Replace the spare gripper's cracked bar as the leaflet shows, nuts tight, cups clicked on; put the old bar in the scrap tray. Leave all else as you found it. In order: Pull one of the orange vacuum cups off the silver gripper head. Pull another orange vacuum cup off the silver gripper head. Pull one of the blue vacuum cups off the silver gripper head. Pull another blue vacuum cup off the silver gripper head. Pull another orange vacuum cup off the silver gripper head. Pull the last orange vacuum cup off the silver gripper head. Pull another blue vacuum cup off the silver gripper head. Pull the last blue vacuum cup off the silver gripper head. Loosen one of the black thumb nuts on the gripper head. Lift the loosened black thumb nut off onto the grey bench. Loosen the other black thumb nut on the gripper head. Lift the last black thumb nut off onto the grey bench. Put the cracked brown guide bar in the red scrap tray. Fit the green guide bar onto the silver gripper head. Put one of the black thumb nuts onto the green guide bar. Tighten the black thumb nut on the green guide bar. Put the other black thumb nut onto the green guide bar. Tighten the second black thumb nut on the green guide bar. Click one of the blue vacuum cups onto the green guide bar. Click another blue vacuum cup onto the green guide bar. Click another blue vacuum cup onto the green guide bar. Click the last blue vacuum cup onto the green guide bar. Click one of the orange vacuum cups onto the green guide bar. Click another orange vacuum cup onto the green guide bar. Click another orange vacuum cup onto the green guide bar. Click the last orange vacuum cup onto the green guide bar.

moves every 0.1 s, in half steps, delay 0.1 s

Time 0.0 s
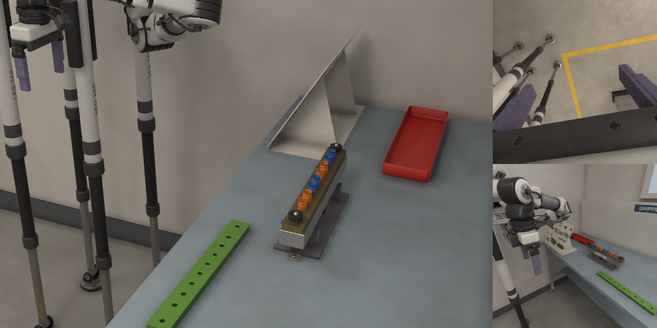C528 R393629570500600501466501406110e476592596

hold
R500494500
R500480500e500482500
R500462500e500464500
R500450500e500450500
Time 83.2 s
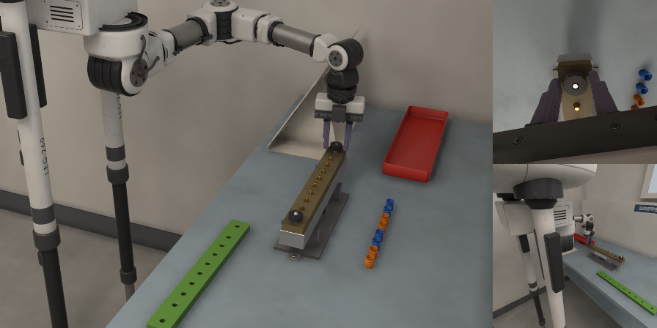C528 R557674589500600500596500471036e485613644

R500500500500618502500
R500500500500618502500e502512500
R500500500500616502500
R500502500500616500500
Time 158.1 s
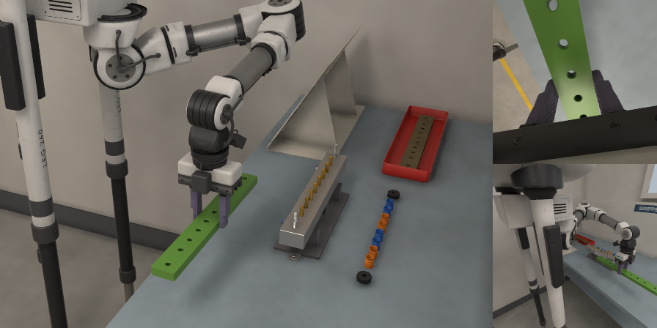C528 R487671505500600500592500460045e520595587

R573494587
R573498587502498500500e452512606
R571498590502496500500e447512601
R571498590
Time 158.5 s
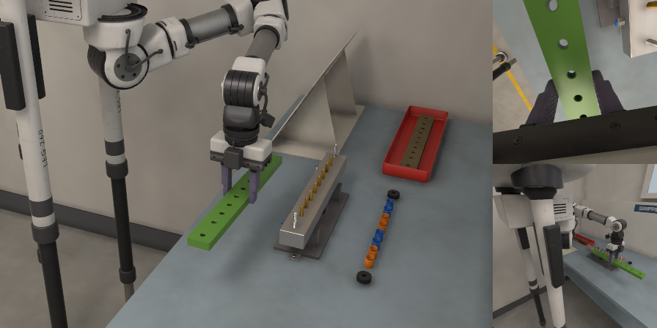C528 R502669522500600500592500460045e512595610

R573498587500496500500
R573498587
R570498584502496500500
R563498577
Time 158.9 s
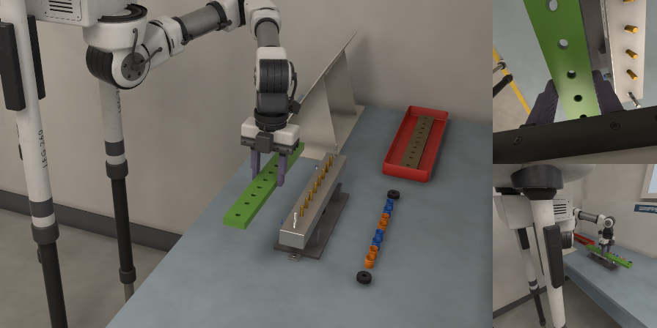C528 R516669539499600499593500462045e501597627

R552498567
R544498556500498500500
R530498539
R516498517
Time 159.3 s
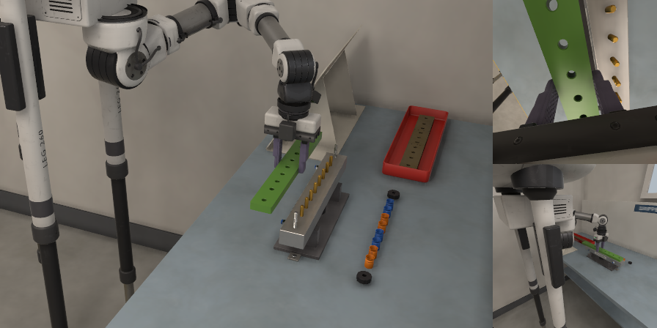C528 R528669553499600500593501463045e493598635

hold
hold
hold
R519500492
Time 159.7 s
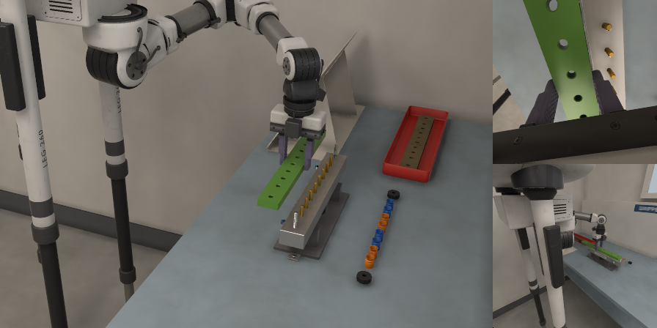C528 R530669555499600500593501464045e492598636

R538502486
R549502482
R547502482
R542500483500500498500
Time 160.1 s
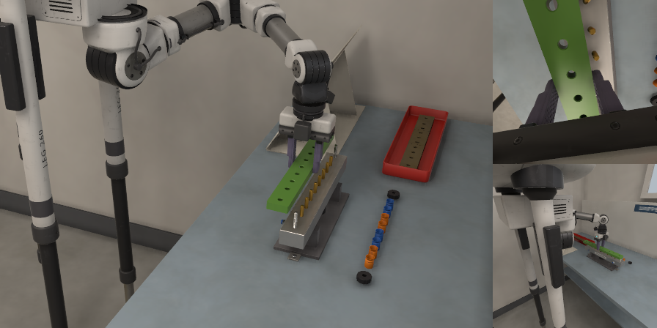C528 R536670553499600500593501464045e496599633

R532500487
R519498494
R508498498
hold
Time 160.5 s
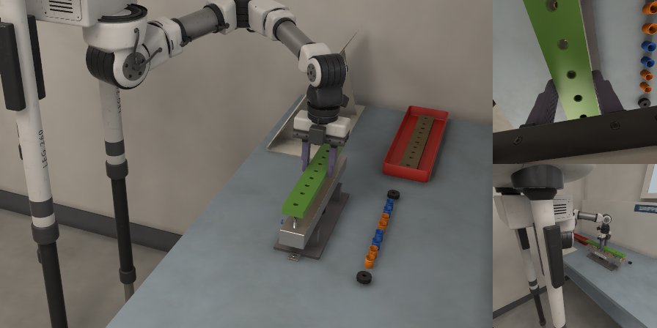C528 R542670550500600500593500464045e500600629

hold
R498500500
R498504500
R498508500
R500510500
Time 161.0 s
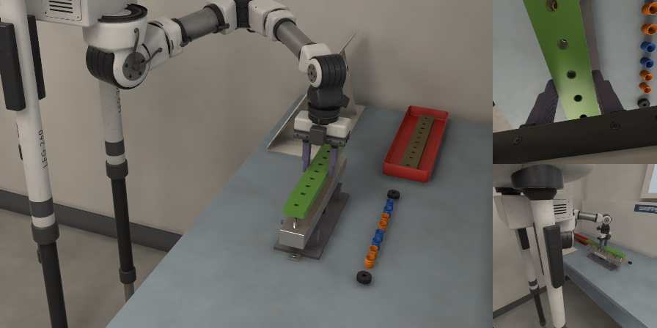C528 R542670550500600500593500464045e500600629

R500512500
R500510500
R500510500
R500510500
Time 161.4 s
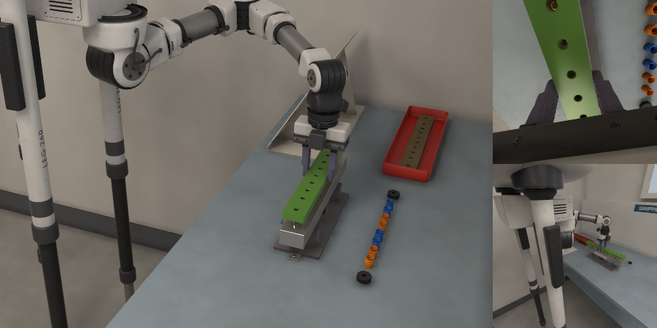C528 R542673550500600500593500464045e500601629

R500510500
R500510500
R498510500
R498510500
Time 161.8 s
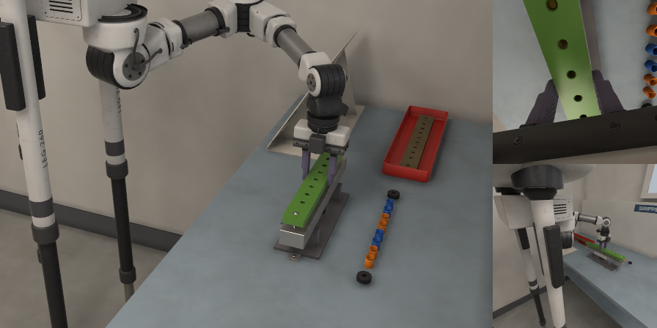C528 R542676550500600500593500464045e501602629

R500510500
R500510500
R500510500
R500510500
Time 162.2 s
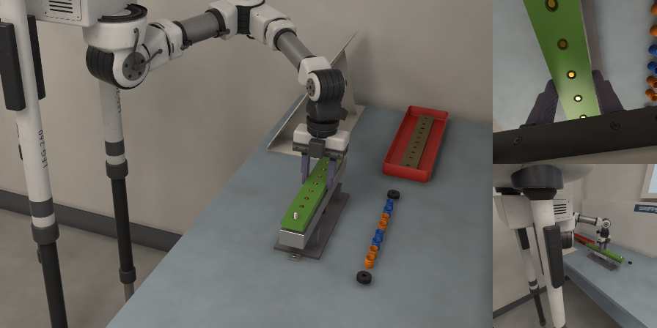C528 R542678550500600500593500464045e501604629

R500510500
R500506500
hold
R500504500
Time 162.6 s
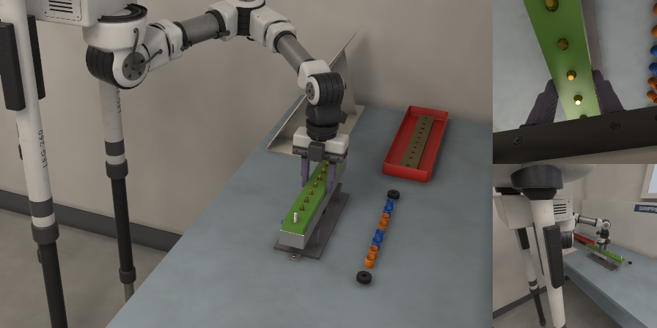C528 R542680550500600500593500464045e501604629

hold
hold
R500498500500500500500
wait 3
R500500500500500500514
hold
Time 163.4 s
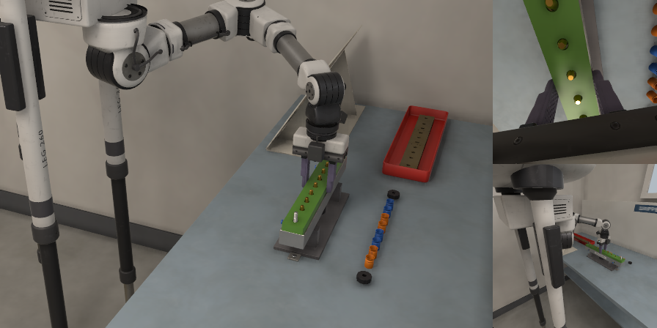C528 R542680550500600500593500464045e501604629

R500496500
R500476500
R500454498500496502504
R503436487500476500500
R511434471500450500500
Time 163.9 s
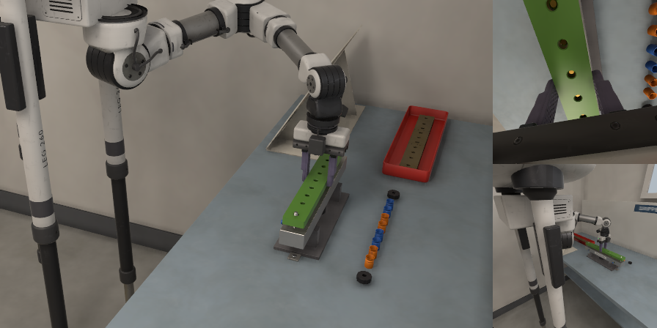C528 R542674550499600500594501465047e501602629

R517454454500420500491
R523478442498400500500
R524494438498388498500
R524498438500386498500
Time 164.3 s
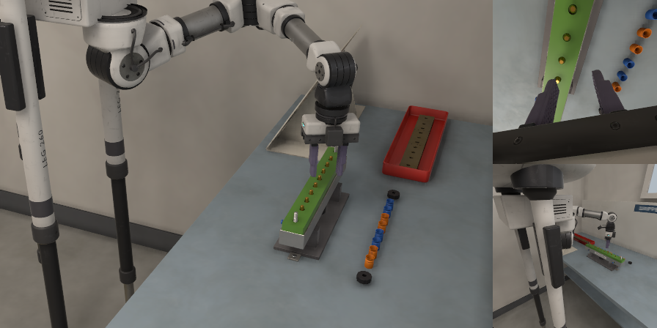C528 R546666540500600500598500521045e505596622

R524500438500386500500
R526500438498386500500
R524502438498386498500
R524500438498386498500
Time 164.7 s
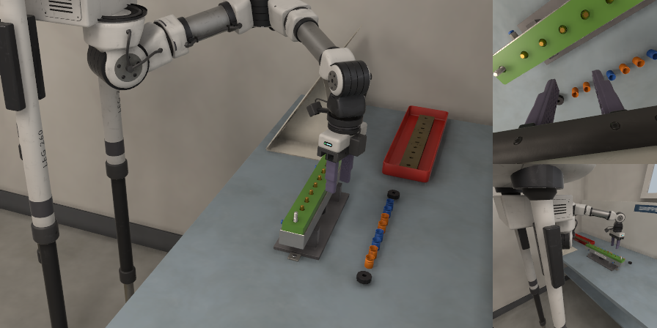C528 R551666528499600500554500584045e512593610

R524498436500386498500
R524500436498386500500
R524504436498386500500
R525510440498386500500
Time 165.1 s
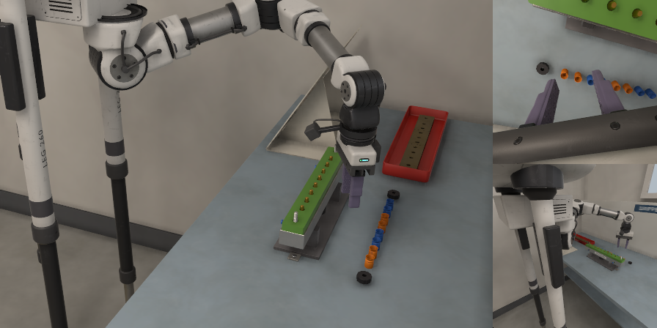C528 R555667515500600500478500598045e517590597

R523518442500386498500
R521528445500390498500
R520546447500410498500
R519566451500434500500
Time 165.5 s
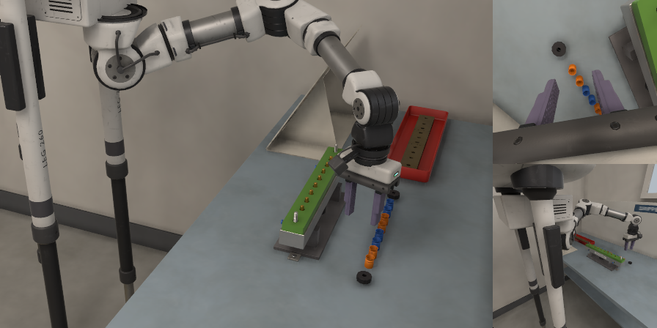C528 R559671504500600500417500555045e520590584

R515582462498464500500
R511588475
R506582489
R503566495
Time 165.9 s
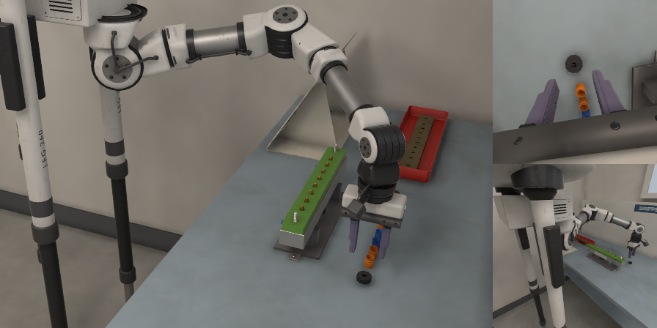C528 R562687497499600500406499535045e523599574

R500540500
hold
hold
hold
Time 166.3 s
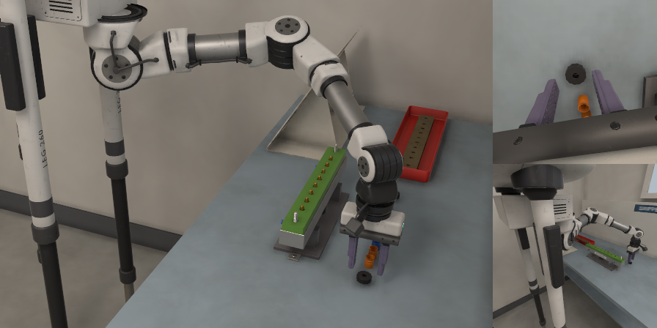C528 R562694497500600500407500536045e524604572

hold
R500516500
R500530500
R498538500
R500530500
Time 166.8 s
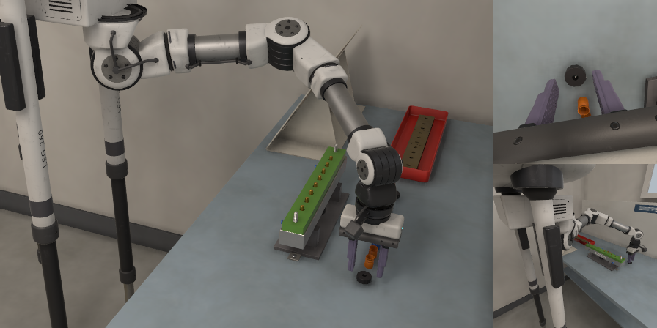C528 R562697497500600500407500536045e524605572

R500518500
hold
hold
hold
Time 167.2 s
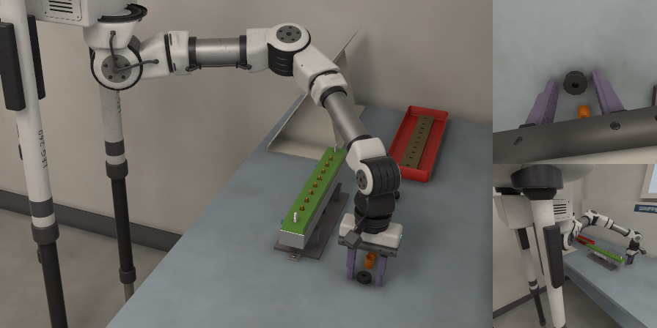C528 R562701497500600500407500536045e524608571

R500500500502500500460
R500500500502500500460
R500500500500500500460
hold
hold
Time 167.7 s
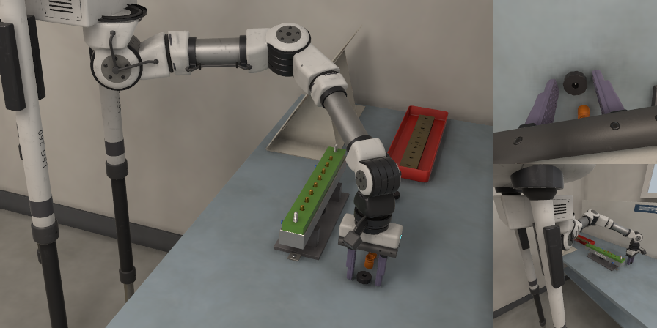C528 R562701497500600500407500536041e524607571

R500500500500500500466
hold
hold
R500486500
R500462500
